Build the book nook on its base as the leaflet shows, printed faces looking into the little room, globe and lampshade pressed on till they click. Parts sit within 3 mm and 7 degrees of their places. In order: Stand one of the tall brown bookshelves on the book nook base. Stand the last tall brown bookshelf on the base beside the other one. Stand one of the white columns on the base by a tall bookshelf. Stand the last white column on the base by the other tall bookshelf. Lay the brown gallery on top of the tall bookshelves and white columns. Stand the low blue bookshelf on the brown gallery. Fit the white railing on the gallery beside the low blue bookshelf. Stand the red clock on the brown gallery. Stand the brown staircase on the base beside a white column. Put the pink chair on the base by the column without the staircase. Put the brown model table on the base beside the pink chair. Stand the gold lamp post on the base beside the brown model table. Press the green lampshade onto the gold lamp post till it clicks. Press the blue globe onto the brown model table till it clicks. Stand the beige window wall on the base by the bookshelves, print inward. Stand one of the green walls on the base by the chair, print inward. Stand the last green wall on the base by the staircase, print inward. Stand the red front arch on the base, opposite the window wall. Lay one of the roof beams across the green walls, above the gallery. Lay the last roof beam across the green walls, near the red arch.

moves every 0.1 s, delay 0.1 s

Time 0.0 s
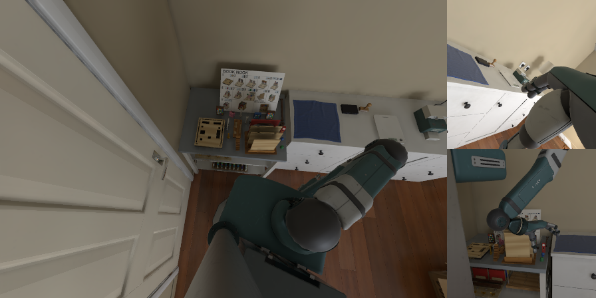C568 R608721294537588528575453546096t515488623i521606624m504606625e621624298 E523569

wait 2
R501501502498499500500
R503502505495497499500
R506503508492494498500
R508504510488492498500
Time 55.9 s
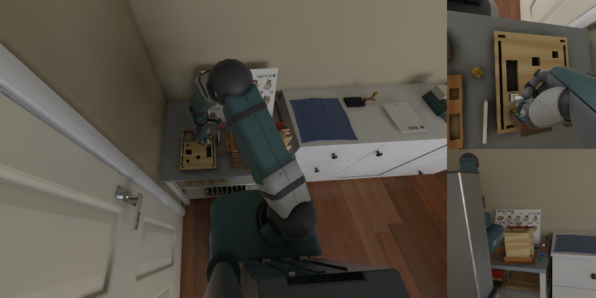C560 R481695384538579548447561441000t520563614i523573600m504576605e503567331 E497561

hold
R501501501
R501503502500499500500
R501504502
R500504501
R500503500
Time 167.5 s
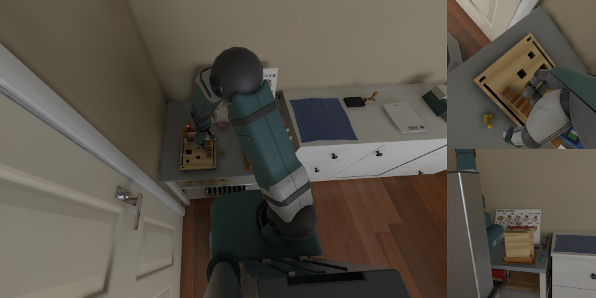C560 R485688365557581514419558490041t515520624i523575600m505577604e506555323 E497561

Rt499492501i498506514m500493497
R500500500500501500500t500481502i496518524m500479489
Rt500475499i494527520m501473479
Rt501477498i494523509m502475477
Rt500485497m501487485
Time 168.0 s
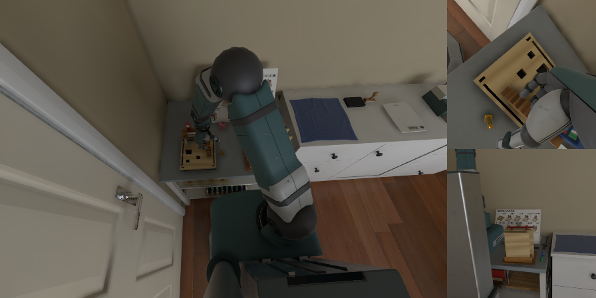C560 R485688365557581513419558491058t515503626i520594623m505558594e506555323 E497561

Rt500492498m500496492
Rm500498494
hold
R503494501500503500500t500511501i499489501
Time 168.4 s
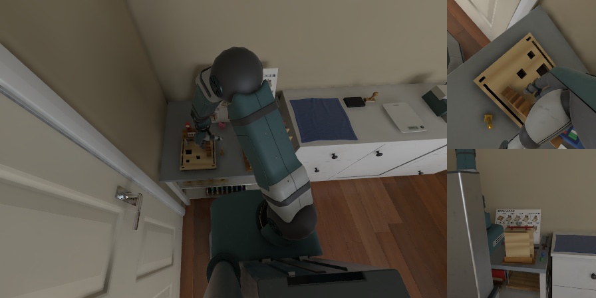C560 R485688365557581513419558491072t515488623i516606624m506545577e506555323 E497561

R509484503499508500500t500516500
R517481507499515500500t500515498i499487500
R525487511499524500500t500511493i500487490
R529495513499529501500t501512486i501486485
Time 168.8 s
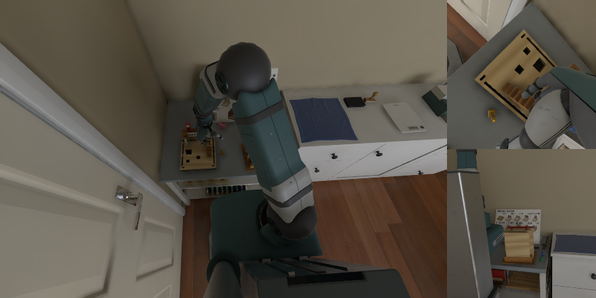C560 R489683366558581505419558500051t515503623i515594625m506543574e510552322 E497561

R531500513499530501500t501510485i501489484
R531502512499530501500t501511489i501491491
R530504513499530501500t501512495i501490497
R528505514499529501500i501490499
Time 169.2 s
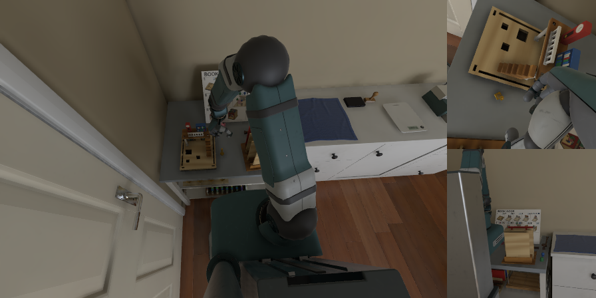C560 R502682370553582478426558535029t516516608i516577608m506543574e518552326 E497561

R526505514499529501500t501510499i502488500
R522505516499530501500i501490500
R519506518499530501500i501495500
R515506520500530501500t500505500i500496500
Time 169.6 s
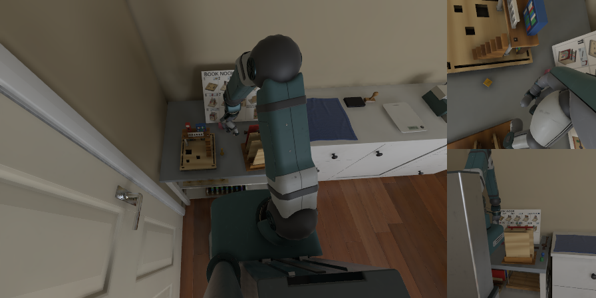C560 R512684376537581456449558563010t517528607i518564608m506543574e525555331 E497561

R510506521500529501500t500499500i501497499
R502506525499529500500t500501498i501492497m500500498
R495507528499530500500t500502500i500499500m500501500
R485508533500530500500
